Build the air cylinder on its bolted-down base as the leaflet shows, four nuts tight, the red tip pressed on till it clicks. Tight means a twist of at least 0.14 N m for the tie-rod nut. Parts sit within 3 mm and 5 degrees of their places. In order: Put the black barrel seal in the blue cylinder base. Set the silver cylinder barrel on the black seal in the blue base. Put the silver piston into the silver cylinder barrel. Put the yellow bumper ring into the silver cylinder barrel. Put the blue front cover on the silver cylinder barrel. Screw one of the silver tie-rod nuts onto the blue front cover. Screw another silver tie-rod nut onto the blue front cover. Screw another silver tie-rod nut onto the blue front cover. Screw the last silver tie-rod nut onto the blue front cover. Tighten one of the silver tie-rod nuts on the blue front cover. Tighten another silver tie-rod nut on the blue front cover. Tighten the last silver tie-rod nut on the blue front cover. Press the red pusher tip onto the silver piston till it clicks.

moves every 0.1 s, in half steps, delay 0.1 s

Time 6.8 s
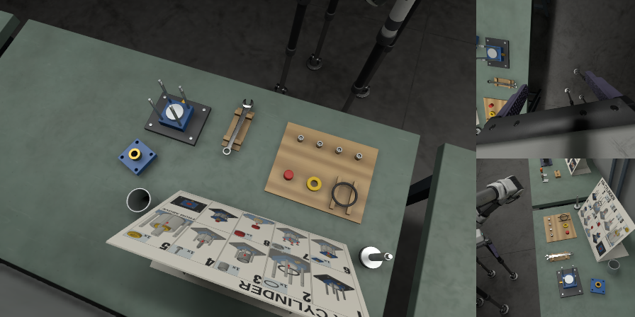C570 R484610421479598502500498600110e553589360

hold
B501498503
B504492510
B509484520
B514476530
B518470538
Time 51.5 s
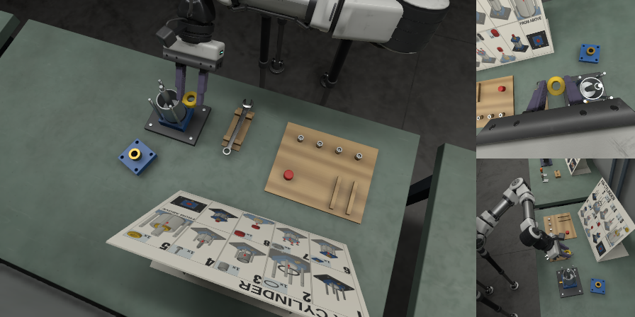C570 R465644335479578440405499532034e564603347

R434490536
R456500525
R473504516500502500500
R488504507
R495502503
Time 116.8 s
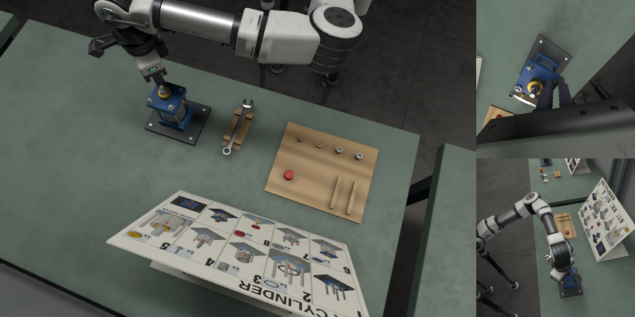C570 R446655354500600500475500597012e534611343

R498502499500610500500e502496501
R498500499502612501500
R498500499502612501500
R498500499500612500500
R498500499499610502500e504492501
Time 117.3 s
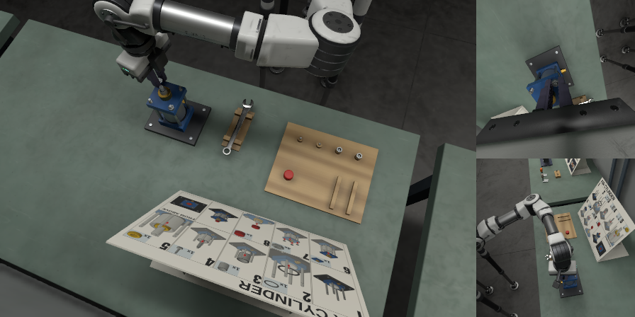C570 R446655354500600500568500574012e534613342

R498500499500610500500e503482503
R498500499500612500500
R498500499500612500500
R498500499500612500500e498502499
R498500499500610500500e501488502
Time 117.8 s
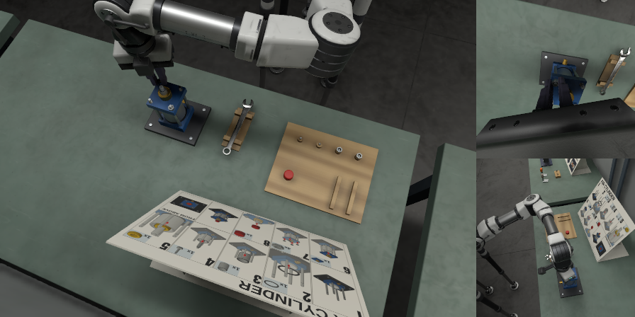C570 R446655354500600500600500494012e534612342

R498500499500610500500
R498500499500610500500
R498500499502612501500
R498500499500612500500
R496500499500604500500
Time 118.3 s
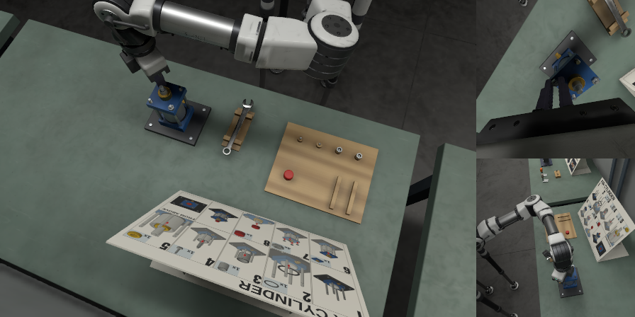C570 R446655354500600501540500409012e534614342

R496500499499566502500
R498500499499526502500
hold
hold
R498500499500500500515
R496500499500500500508
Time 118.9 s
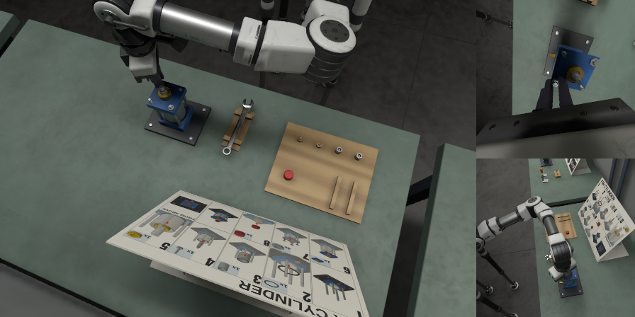C570 R446655354500600501512501401012e533615342

hold
hold
hold
R500500500
R502498501499492502500
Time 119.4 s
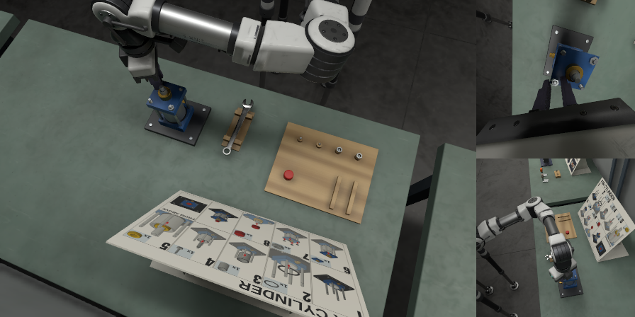C570 R445655354500600501511501401020e533615342

R500500500500454500500
R500500500500414500500e507462506
R500500500500392500500e510446509
R502498501500388500500
R500500500500388500500
